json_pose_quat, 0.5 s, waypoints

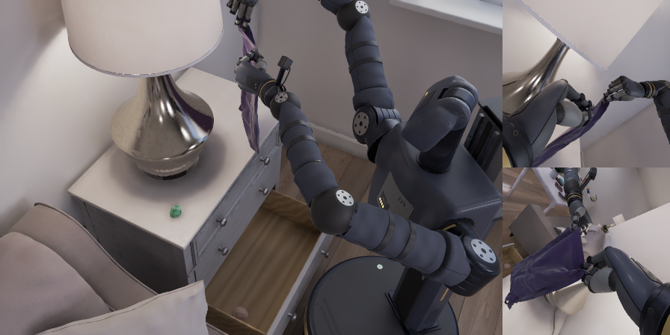R 353 -579 1156, 39 7 -92, 42 88 24, 0, tips 19 50 121, 28 58 126, 5 40 120, -10 42 56, -22 42 51. L 352 -434 1151, -42 -89 -17, -89 44 -8, 0, tips 15 -39 125, 24 -49 125, 6 -48 126, -10 -43 56, -22 -41 51. Camera 692 661 2007, -19 -63 -75, -96 28 1
{"right": {"position": [0.353, -0.579, 1.156], "rotation": [0.183, 0.236, 0.951, 0.080], "gripper": 0.000, "thumb": [0.019, 0.050, 0.121], "index": [0.028, 0.058, 0.126], "middle": [0.005, 0.040, 0.120], "ring": [-0.010, 0.042, 0.056], "little": [-0.022, 0.042, 0.051]}, "left": {"position": [0.352, -0.434, 1.151], "rotation": [0.529, 0.381, -0.663, 0.368], "gripper": 0.000, "thumb": [0.015, -0.039, 0.125], "index": [0.024, -0.049, 0.125], "middle": [0.006, -0.048, 0.126], "ring": [-0.010, -0.043, 0.056], "little": [-0.022, -0.041, 0.051]}}

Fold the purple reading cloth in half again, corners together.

{"right": {"position": [0.362, -0.580, 1.153], "rotation": [0.199, 0.318, 0.923, 0.085], "thumb": [0.020, 0.071, 0.109], "index": [0.020, 0.036, 0.117], "middle": [0.004, 0.036, 0.116], "little": [-0.021, 0.042, 0.051]}, "left": {"position": [0.364, -0.431, 1.152], "rotation": [0.531, 0.379, -0.663, 0.368], "thumb": [0.019, -0.074, 0.106], "index": [0.018, -0.031, 0.117], "middle": [0.004, -0.031, 0.114], "little": [-0.021, -0.041, 0.052]}}
